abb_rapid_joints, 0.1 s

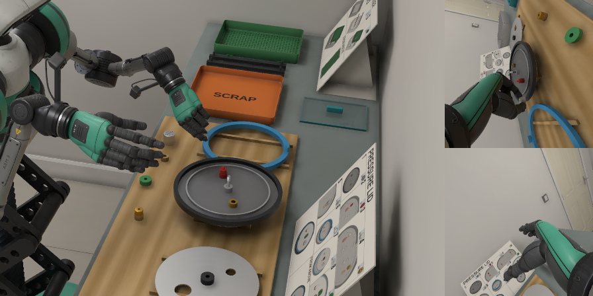R joints 33 45 22 133 33 -81 91, 500 -366 434, 87 42 -28, 48 -86 20, 96, tips 15 -12 123, 21 106 124, 4 106 125, -13 107 122, -28 104 102. L joints 32 43 -23 126 48 -70 -43, 513 144 131, 63 17 -76, -25 97 1, 4, tips 15 -33 124, 16 -61 125, 7 -43 67, -10 -42 60, -21 -41 54. Torso joints 255. Base. Camera 781 -1453 1149, -11 83 -55, 98 17 6
T_ROB_R: MoveAbsJ [32.6,45.0,21.9,132.8,32.7,-80.5,90.8], vmax, fine, tool0;
T_ROB_R: g_MoveTo 96.0;
T_ROB_R: Set_thumb [15.0,-12.0,123.1];
T_ROB_R: Set_index [21.1,105.7,124.2];
T_ROB_R: Set_middle [3.9,106.2,125.3];
T_ROB_R: Set_ring [-12.6,106.7,121.6];
T_ROB_R: Set_little [-28.1,104.4,102.2];
T_ROB_L: MoveAbsJ [31.9,43.0,-23.3,126.1,47.6,-69.7,-42.9], vmax, fine, tool0;
T_ROB_L: g_MoveTo 3.9;
T_ROB_L: Set_thumb [15.1,-33.2,124.1];
T_ROB_L: Set_index [15.5,-60.6,124.8];
T_ROB_L: Set_middle [6.6,-43.5,67.3];
T_ROB_L: Set_ring [-9.6,-41.9,59.7];
T_ROB_L: Set_little [-21.2,-40.6,54.0];
Set_torso [255.1];
Set_base [0.0,0.0,0.0];

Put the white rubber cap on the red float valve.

T_ROB_R: MoveAbsJ [32.5,44.9,21.9,132.7,32.8,-80.5,90.7], vmax, fine, tool0;
T_ROB_L: MoveAbsJ [39.6,35.1,-30.3,119.7,42.7,-71.6,-41.5], vmax, fine, tool0;
T_ROB_L: g_MoveTo 0.0;
T_ROB_L: Set_thumb [15.2,-36.6,123.1];
T_ROB_L: Set_index [15.7,-57.2,123.8];
T_ROB_L: Set_middle [6.5,-44.1,67.0];
T_ROB_L: Set_ring [-9.7,-41.9,59.3];
T_ROB_L: Set_little [-20.9,-40.6,53.5];
